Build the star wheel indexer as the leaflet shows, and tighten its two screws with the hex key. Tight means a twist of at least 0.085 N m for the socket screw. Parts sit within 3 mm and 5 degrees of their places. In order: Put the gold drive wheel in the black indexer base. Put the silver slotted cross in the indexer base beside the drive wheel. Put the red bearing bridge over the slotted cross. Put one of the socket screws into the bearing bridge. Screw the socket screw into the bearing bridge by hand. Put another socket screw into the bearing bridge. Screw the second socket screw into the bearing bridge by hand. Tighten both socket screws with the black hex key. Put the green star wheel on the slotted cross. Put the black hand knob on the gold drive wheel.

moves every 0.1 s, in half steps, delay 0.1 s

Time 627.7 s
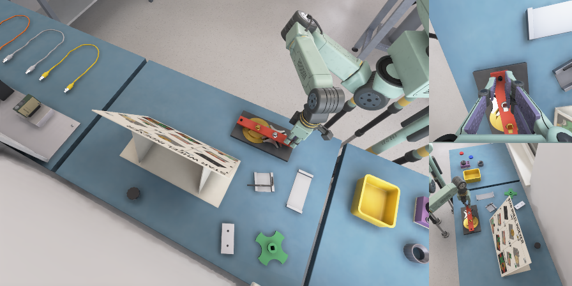C566 R572677331500600500453500412017e575633420

R498500494500412500500e498498494
R501498494500414500500e500490497
R502500496500416500500
R502502496500414500500e499498496
R502500496500414500500e499498496
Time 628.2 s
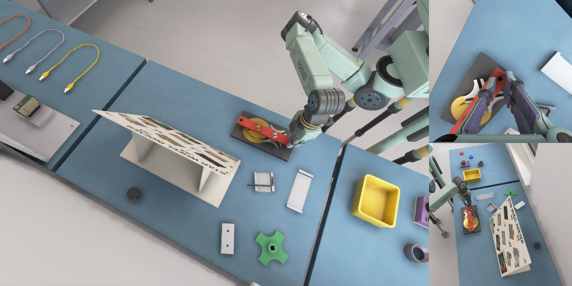C566 R572677330500600500531500405017e574633419

R500498497500414500500e497500497
R502500496500416500500e499498498
R503502497500432500500
R504500499500450500500
R502500499500474500500
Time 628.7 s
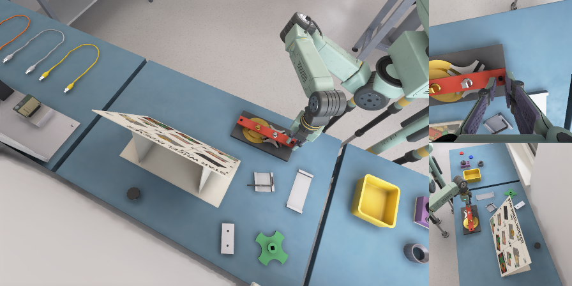C566 R573677329500600500586500449017e573634418

hold
hold
hold
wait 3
R498502501500500500491
R497502503
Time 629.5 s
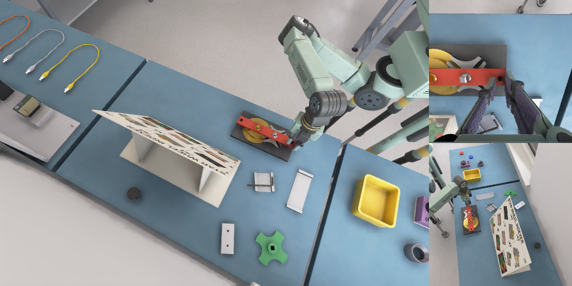C566 R573677329500600500589500455016e573635417

hold
hold
hold
R498500501500500500497
hold
hold
